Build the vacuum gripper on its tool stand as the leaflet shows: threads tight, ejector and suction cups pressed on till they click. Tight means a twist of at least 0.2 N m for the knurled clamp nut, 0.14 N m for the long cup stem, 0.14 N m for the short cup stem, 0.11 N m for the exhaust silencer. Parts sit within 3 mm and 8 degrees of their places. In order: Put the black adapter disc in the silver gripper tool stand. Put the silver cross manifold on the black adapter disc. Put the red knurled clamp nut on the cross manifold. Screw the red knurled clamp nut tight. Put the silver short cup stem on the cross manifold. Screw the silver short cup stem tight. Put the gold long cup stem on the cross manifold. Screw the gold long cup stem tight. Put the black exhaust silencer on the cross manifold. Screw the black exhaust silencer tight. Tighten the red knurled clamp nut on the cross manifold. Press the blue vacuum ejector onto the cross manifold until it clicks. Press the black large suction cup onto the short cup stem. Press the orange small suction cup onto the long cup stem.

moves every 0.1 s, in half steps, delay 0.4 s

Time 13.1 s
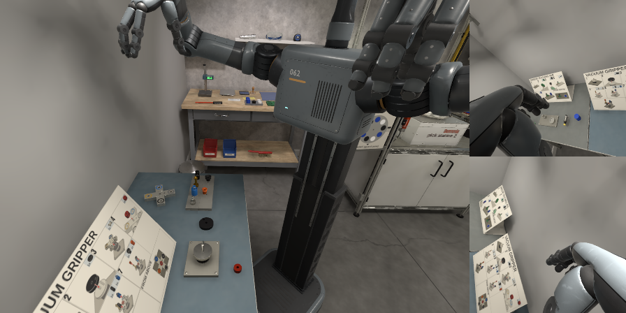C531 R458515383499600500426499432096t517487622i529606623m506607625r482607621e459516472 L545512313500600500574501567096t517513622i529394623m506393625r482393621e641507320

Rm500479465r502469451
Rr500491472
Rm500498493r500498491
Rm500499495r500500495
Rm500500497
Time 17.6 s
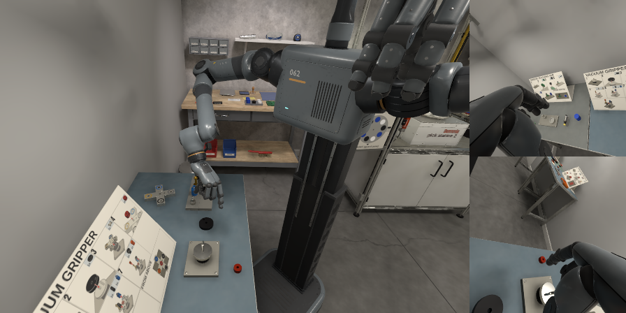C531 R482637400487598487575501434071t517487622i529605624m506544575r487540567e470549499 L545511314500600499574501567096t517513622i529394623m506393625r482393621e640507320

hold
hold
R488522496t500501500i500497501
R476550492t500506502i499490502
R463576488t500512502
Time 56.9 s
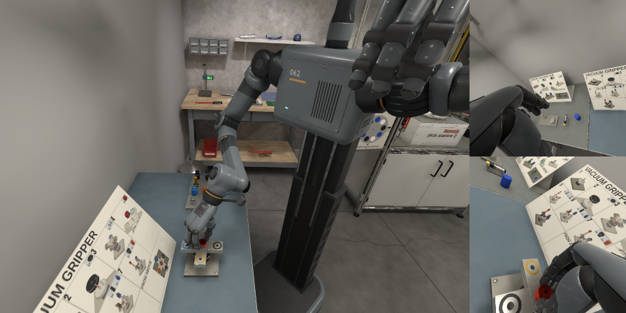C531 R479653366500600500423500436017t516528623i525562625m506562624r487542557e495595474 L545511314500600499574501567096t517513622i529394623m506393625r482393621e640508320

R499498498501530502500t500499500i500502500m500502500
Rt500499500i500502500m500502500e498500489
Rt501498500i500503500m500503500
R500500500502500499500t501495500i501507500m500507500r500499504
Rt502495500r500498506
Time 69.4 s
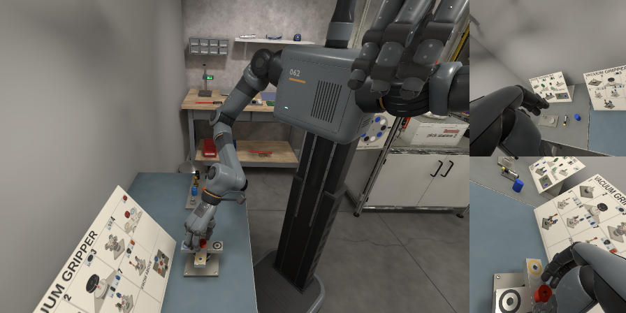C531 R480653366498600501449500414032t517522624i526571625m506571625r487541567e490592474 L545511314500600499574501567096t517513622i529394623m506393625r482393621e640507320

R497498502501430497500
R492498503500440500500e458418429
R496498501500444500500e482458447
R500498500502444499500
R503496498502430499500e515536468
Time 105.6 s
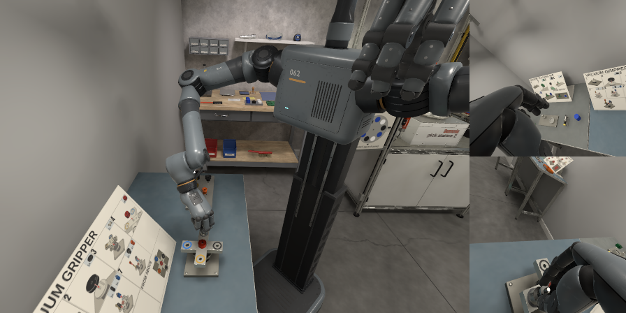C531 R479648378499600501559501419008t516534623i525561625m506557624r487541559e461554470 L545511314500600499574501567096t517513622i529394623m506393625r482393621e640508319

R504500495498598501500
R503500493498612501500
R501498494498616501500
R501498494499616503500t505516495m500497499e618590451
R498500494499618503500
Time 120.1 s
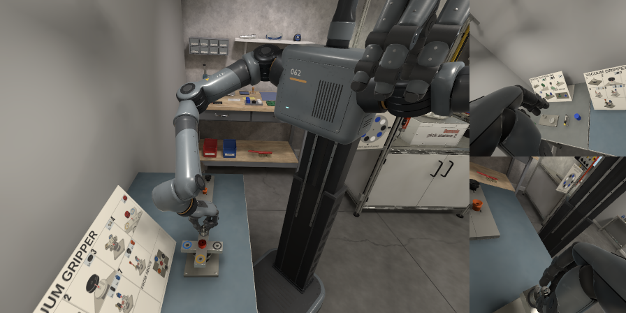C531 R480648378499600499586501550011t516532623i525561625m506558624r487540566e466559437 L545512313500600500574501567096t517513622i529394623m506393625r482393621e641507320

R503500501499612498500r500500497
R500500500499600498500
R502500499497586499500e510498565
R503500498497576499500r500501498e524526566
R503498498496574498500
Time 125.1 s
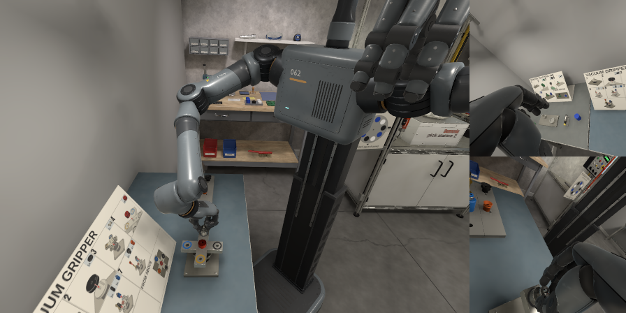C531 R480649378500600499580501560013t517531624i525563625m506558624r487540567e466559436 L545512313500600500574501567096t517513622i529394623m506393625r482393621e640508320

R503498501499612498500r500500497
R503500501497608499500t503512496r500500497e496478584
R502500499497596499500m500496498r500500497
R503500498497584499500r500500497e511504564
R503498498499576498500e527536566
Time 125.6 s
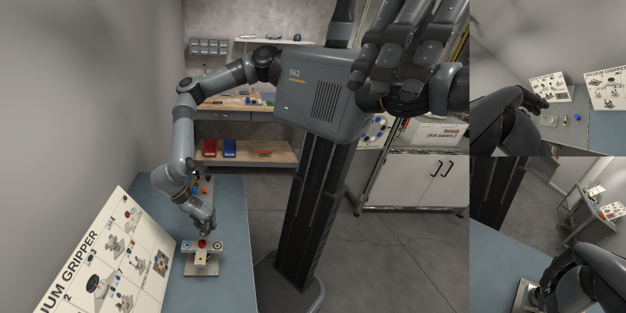C531 R479649378499600500594501465009t516533623i525561624m506557623r487540563e462558457 L545511314500600500574501567096t517513622i529394623m506393625r482393621e640508320

R505498497497574499500m500497499r500501498
R505498497497574499500
R504498495497574499500
R506500494498588501500t503513496r500501499
R503498493499606503500
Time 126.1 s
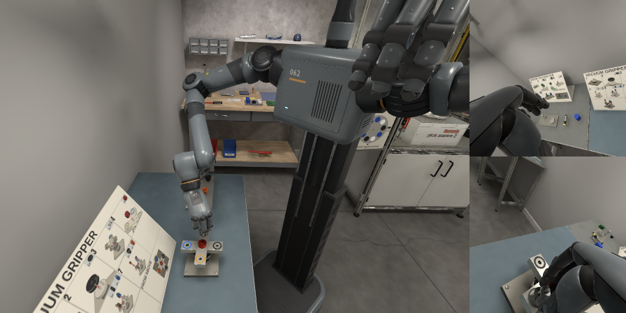C531 R479649378499600501539501408009t516533623i525560624m506557623r487540559e464558476 L545511314500600500574501567096t517513622i529394623m506393625r482393621e640508320

R501498494499616503500
R501498494499618503500
R498498494499618503500e612582441
R498498494499616503500t503512497i500495498m500498499r500501499
R498498494499604503500t501505499i500498500m500499500
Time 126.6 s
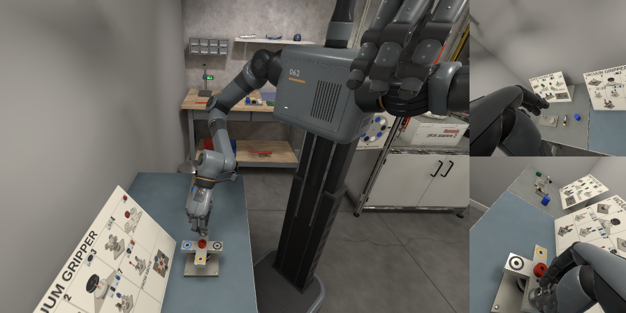C531 R479649378500600501459501409009t516532623i525560624m506557623r487542557e485582488 L545511314500600499574501567096t517513622i529394623m506393625r482393621e640508319

R498498494499586503500t500500499i500501500m500501500r500499500e557530419
R499498496501552502500t500499500i500502500r500499501
R499498496501520502500t501499500i500503500m500501500
Rt501499500i500503500m500502499
Rt501497499i500505500m500504499
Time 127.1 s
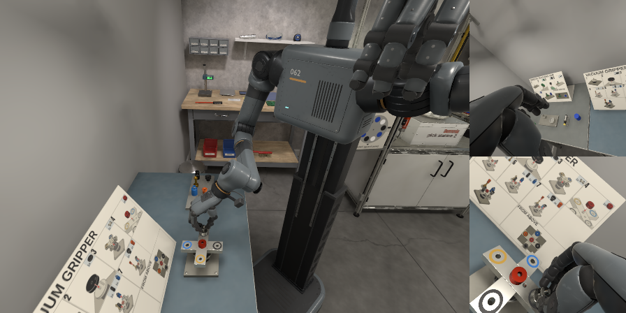C531 R479649378500600500401500486011t515531623i525559624m506557624r486543556e513602474 L545511314500600499574501567096t517513622i529394623m506393625r482393621e640507320

Rt500497499
Rm500503500
R500500500500476500500t500500501m500504501r500499504
R499500503500444500500t501500501i500501500r500499505
R501500504500416500500r500499506
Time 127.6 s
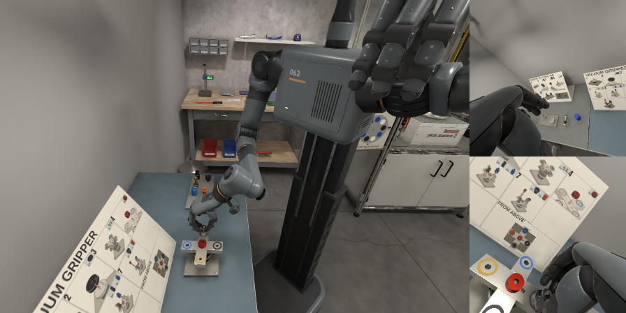C531 R479649378499600500400499502018t516528623i525564624m506561623r487542557e517604467 L545511314500600499574501567096t517513622i529394623m506393625r482393621e640508320

R499500503500396500500r500499505e419452585
R501500502499386498500r500500504
R501500502499384498500
R503498501499384498500e381402533
R502498499499386498500r500500501
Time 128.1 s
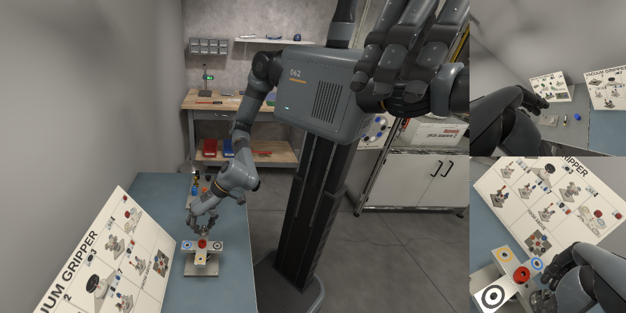C531 R479649378499600501410499457023t517526623i525566624m506566624r487540563e510601476 L545511313500600500574501567096t517513622i529394623m506393625r482393621e640508320

R498498501499398498500
R497498502499414498500
R497498502501424497500
R497498502501428497500
R497498502502430499500e457438435
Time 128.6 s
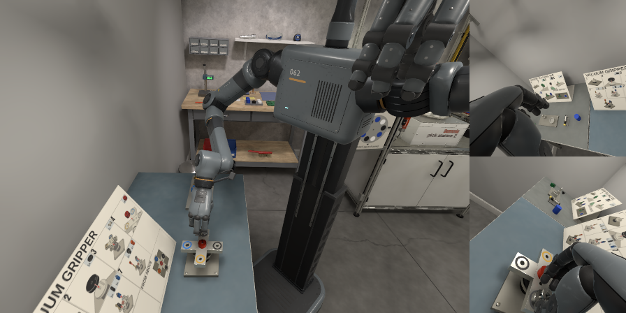C531 R480649378498600500494500400023t517526623i525566624m506566624r487540566e481579488 L545511314500600499574501567096t517513622i529394623m506393625r482393621e640508320

R497498502502432499500
R502498499502422499500
R502496499501406497500
R502496499501394497500t500504500i500497500m500497500
R502496499502386499500t500505500
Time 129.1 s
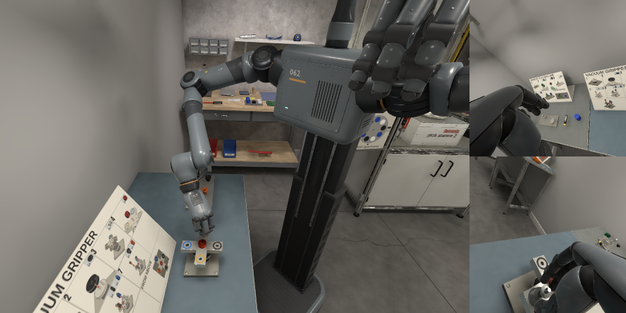C531 R479649378498600500559501419023t517526623i525566624m506566624r487540567e462556473 L545511313500600499574501567096t517513622i529394623m506393625r482393621e640508320

R502498499502384499500i500496500m500496500e513510396
R501498497502382499500t500504500i500496500m500496500
R499498498503388501500t500504500i500496500
R500498500501406502500t500499500i500496500m500496500e519496430
R501498502501442502500t500499500i500501500m500496501
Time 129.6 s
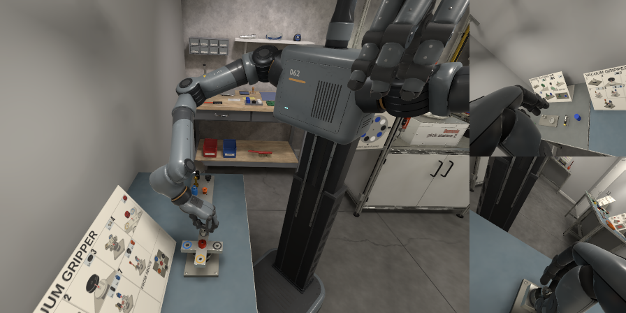C531 R479649378499600499600501498017t517530624i525564624m506563624r487540567e462559455 L545511314500600499574501567096t517513622i529394623m506393625r482393621e640508319

R501498502503504501500t500503499i500499500m500501500
R500500500500558500500t501510498i500497499m500500499r500500498
R498502501500594500500t501513497i500494499m500498498r500500497e481500565
R501500502500610500500t501513496i499494498m500496498
R504500502500614500500t502513496i499492497m500495498r500500497
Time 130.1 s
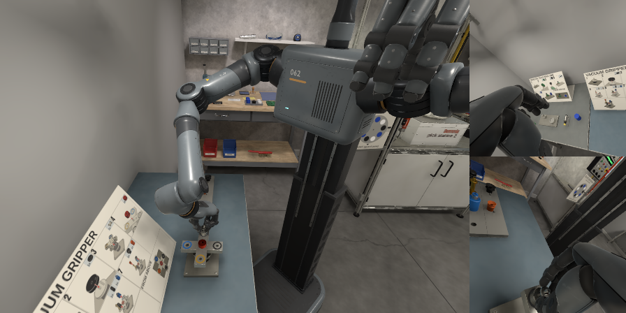C531 R480649378500600499574501567013t517530624i525561625m506558625r487540567e466558435 L545511313500600500574501567096t517513622i529394623m506393625r482393621e640508319

R504500502499614498500t503513496r500500497e487488597
R503500501499614498500t504513496
R502500499497608499500r500500497
R502500499497590499500
R503500498497578499500e512506562
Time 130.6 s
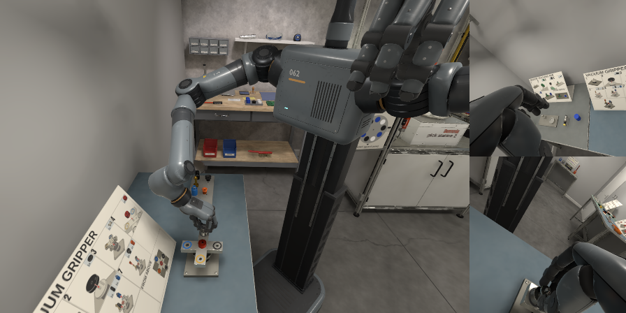C531 R479649378499600500598501482009t515534623i525561624m506558623r487541563e462559452 L545511314500600500574500567096t517513622i529394623m506393625r482393621e640508319

R505498497497574499500r500501497e526536562
R505498497497572499500
R507498496497572499500
R506498494497576499500
R506498494498590501500t504514496m500498499r500501499
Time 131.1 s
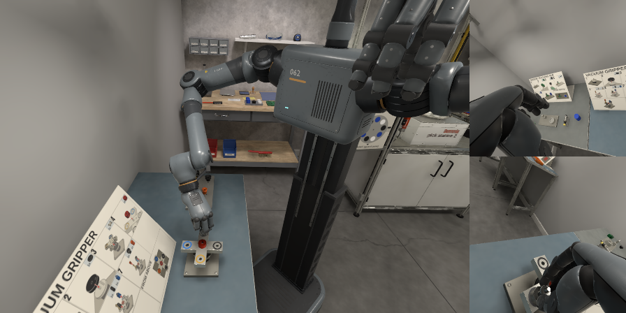C531 R479649378499600501550501413009t516534623i525561624m506557623r487541559e462555472 L545511314500600500574501567096t517513622i529394623m506393625r482393621e640508320

R503498493498606501500
R501498494497616502500
R500498493499618503500
R498498494499618503500e611584436
R498498494499614503500t504512496i500495498
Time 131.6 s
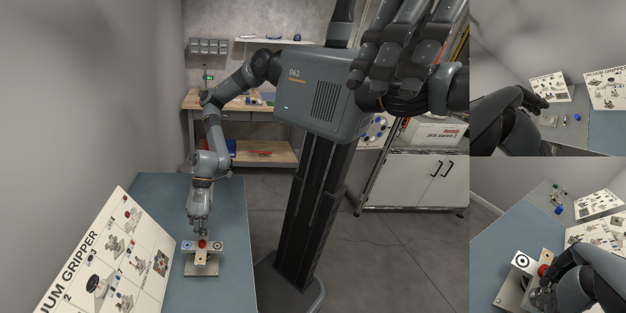C531 R479649378500600501477501403009t516533623i525560624m506557623r487542557e478576487 L545511314500600499574501567096t517513622i529394623m506393625r482393621e640508319

R498498494501602502500t501505499i500498500m500499500
R498498494501582502500t500499500i500501500m500501500e555526420
R497498495501550502500i500501500
Rt501499500i500502500m500502500
Rt501499500i500503500m500502500
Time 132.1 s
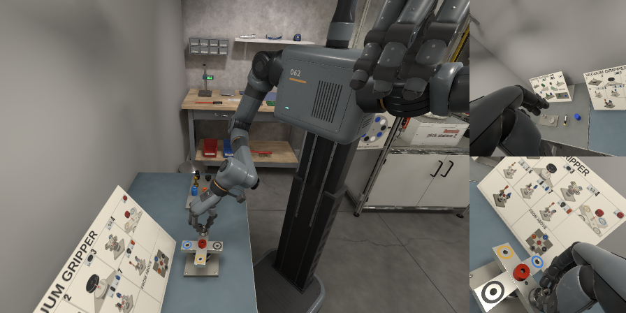C531 R479650379500600500404500472009t516533623i525560624m506557623r486542556e509600478 L545511314500600499574501567096t517513622i529394623m506393625r482393621e640508319

Rt501496499i500505500m500505500r500500501
Rt501496499m500506500r500499505
Rt501500500i500501501m500503501r500498506
R502500499500478500500t501496501i500505501m500506501r500498507
R502500499500448500500t501495500i501506500m500507500r500499505
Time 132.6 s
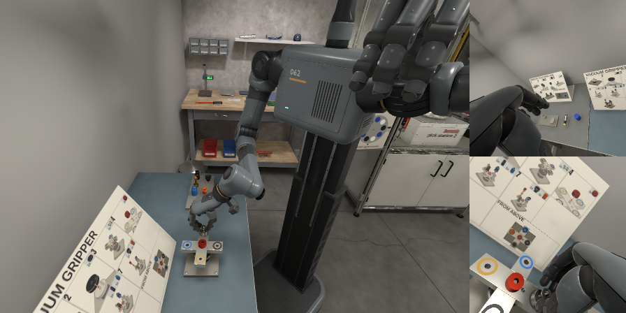C531 R479649378500600500400500502016t515529624i525562624m506560624r486542556e516604467 L545511313500600500574501567096t517513622i529394623m506393625r482393621e640507320

R501500502498418501500m500506500r500500504e441472575
R501500504498398501500
R501500504500388500500t500499500
R501498502499384498500i500501500m500501500r500500501e391418560
R502498499499384498500
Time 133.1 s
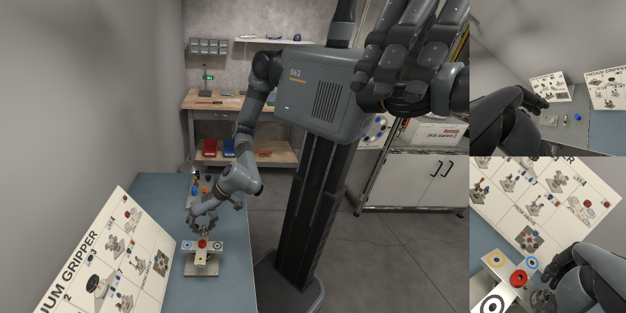C531 R479649377500600501403500476030t517523624i526570625m506570624r487540565e513602472 L545512313500600500574501567096t517513622i529394623m506393625r482393621e640507320

R502498499499384498500
R500498500499396498500
R498498501499414498500
R498498501501424497500
R497498502501428497500
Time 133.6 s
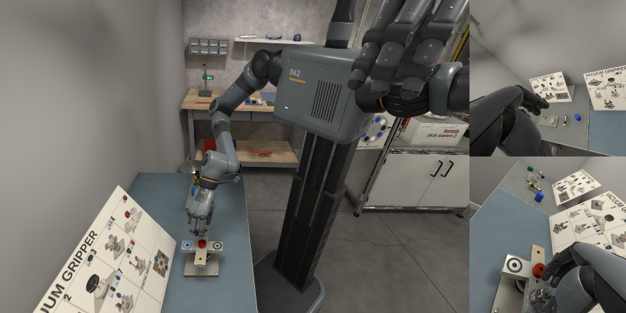C531 R480649378498600501472500404034t517521623i526572624m506572624r487540567e488585488 L545511314500600499574501567096t517513622i529394623m506393625r482393621e640508320

R495498503502432499500
R497498502502434499500
R500498500501426497500
R502498499501410497500
R502496499502396499500
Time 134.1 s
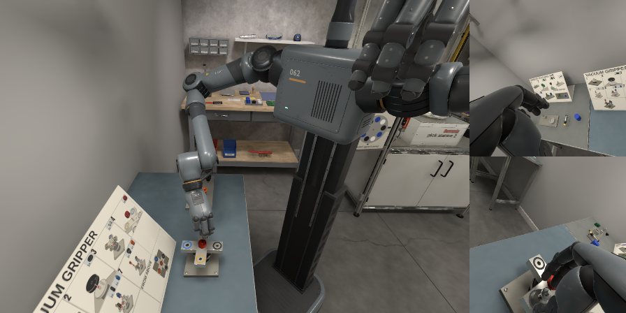C531 R480649378499600499547500412034t517522623i526572624m506572624r487540567e464558476 L545511314500600499574501567096t517513622i529394623m506393625r482393621e640508320

R502496499502388499500
R501498497502384499500
R501498497502384499500e519508399
R502500499503388501500
R500506500503402501500
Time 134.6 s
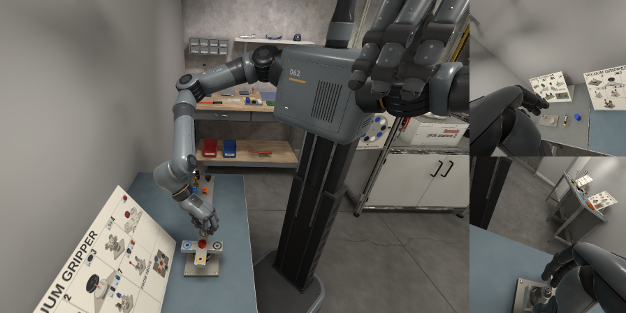C531 R479649378499600499596501473034t517522623i526572624m506572624r487540567e461556460 L545511314500600499574501567096t517513622i529394623m506393625r482393621e640508319

R500516500503424501500t500503500i500498500m500497500
R500520500501458502500t500505500i500496500m500496500
R501518502m500496500
R501510502t500504500i500496500m500496500e502498492
R500504500500498500500t500504500i500496500m500496500
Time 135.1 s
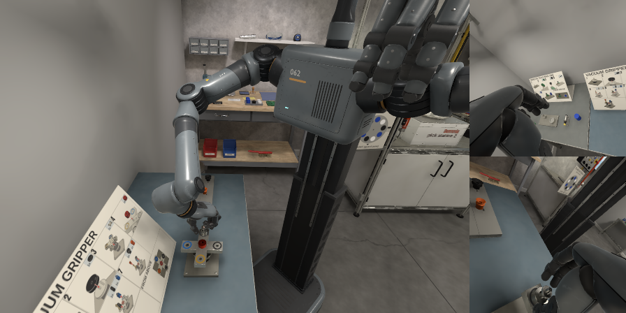C531 R479650378501600499577500564034t517522623i526572624m506572624r487540567e466559436 L545512313500600500574501567096t517513622i529394623m506393625r482393621e640508320

Ri500496500m500496500
Rt500503500i500496500m500496500
Rt500499500i500496500m500496500
Rt499500500i500501500m500501500
R500500500500506500500t500506498i500498499m500499499r500500499
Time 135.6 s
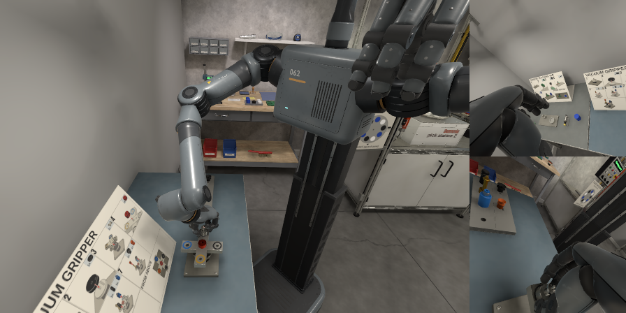C531 R479653378500600499568500573022t517528623i525566624m506566624r487540567e468560431 L545511314500600499574501567096t517513622i529394623m506393625r482393621e640508319

R500500500500528500500t501513497i500496499m500496498r500500497
R501500502500550500500t502517495i499492498m500492497
R503500501500570500500r500500497
R503500501499584498500t502516496i499492498r500500497e481500558
R503498501499588498500r500500497
R503498501500588500500r500500497
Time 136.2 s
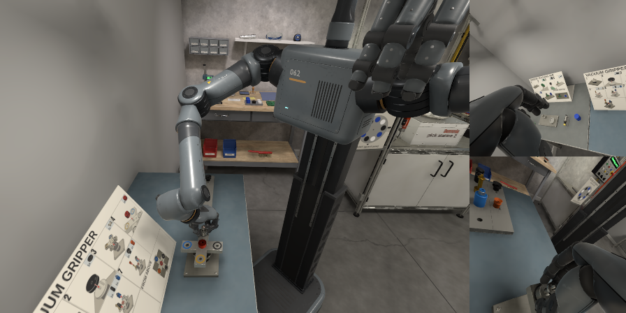C531 R479653378500600500574500567018t516529623i525564624m506564624r487540566e468560433 L545511313500600499574501567096t517513622i529394623m506393625r482393621e640508319

R503500501500590500500t502516495r500500497
R503500498499590498500e489488577
R503500498499588498500r500501497
R502500499500586500500
R502500499498580501500t506516495
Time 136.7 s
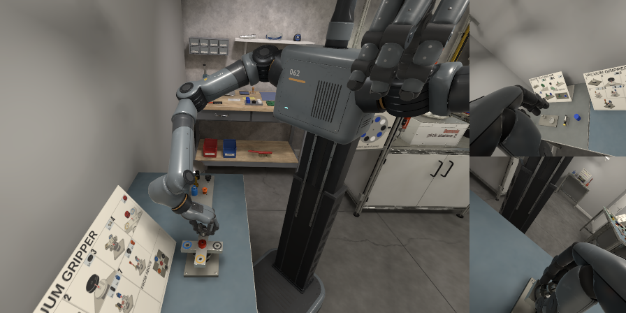C531 R479653378500600500600500499016t517530623i525563624m506563624r487540561e464560449 L545511314500600499574501567096t517513622i529394623m506393625r482393621e640508320

R500500500500486500500t508516495r500501499
hold
Ri499490497r500501499
Rt504516495m500498500
hold
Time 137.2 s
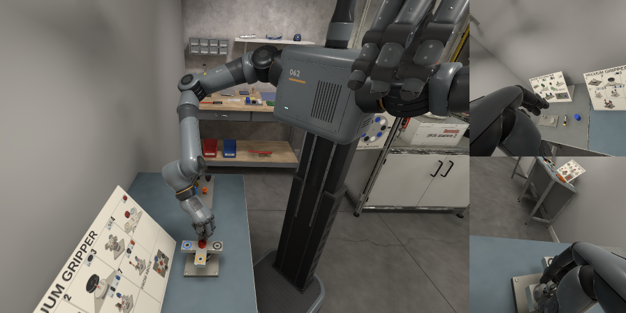C531 R479653378499600500569501427015t513531623i525564625m506561623r487541557e461557467 L545511314500600499574501567096t517513622i529394623m506393625r482393621e640508319

R505500504500502500500t504519494i499489496m500497499
R507500503500514500500t504524491i499486495m500494497
R508500502501526502500
R508500502500532500500t506526490i499485495m500493497
R507500503498534501500
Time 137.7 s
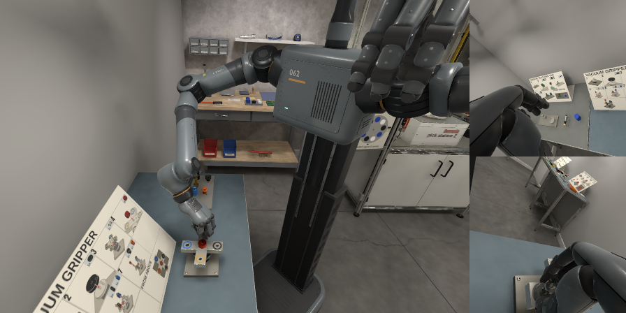C531 R479653377500600500582500443015t517530623i525565625m506560623r486543556e461558463 L545512313500600500574500567096t517513622i529394623m506393625r482393621e640508319

R506500501500536500500
R506500501500534500500
R506500498500522500500t511526491
R504498499
hold
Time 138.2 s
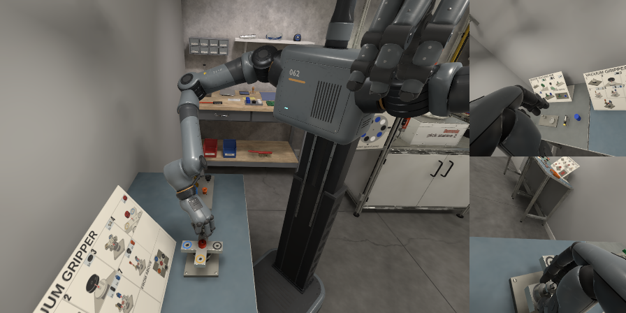C531 R479653378499600500567500426014t513531623i525563624m506560623r486543556e461556467 L545511314500600499574501567096t517513622i529394623m506393625r482393621e640508319

hold
Rt512527490
R502500499500498500500t509521494i499490497m500494498
R502498499500486500500t503507498i500496499m500498499
R503498501500474500500t499500500i500501500m500501500
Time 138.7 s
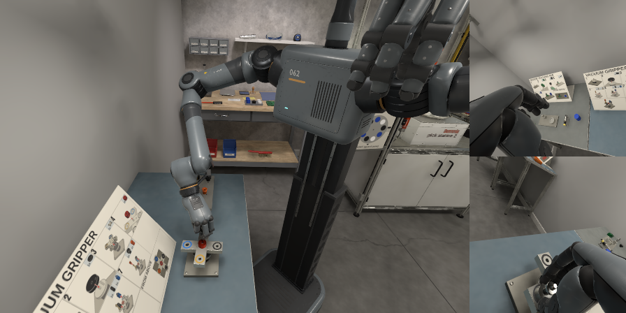C531 R479653378499600500555500416014t513531623i525563624m506560623r486543556e462556470 L545511314500600499574501567096t517513622i529394623m506393625r482393621e640508319

R503498501500480500500t499499500i500501500m500501500
R503494501500492500500t499499500i500501500m500502500
R501472502t500499500i500502500m500503500
R498446508500498500500t501495499i501506500m500506500r500499502e490464514
R492428534500490500500t502493500i501507500m500509501r500499505e491446537
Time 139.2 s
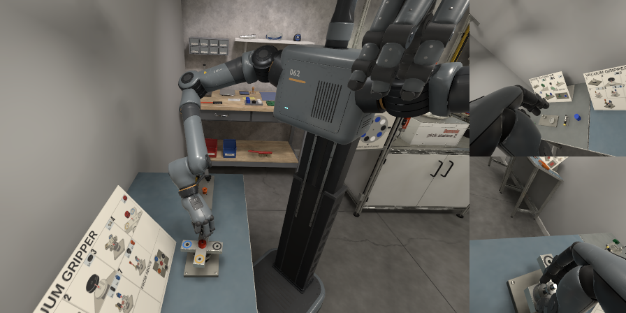C531 R479653378499600499563500422017t514529623i525564625m506561624r486543556e461556468 L545511314500600499574501567096t517513622i529394623m506393625r482393621e640508319

R483426564500482500500t503494500r500497506e497438557
R476454595502474499500t502497500r500498506
R471488615502468499500i500501500m500502500r500499505
R470512625502466499500t501497500i500503500m500504500r500500504
R470522625502464499500
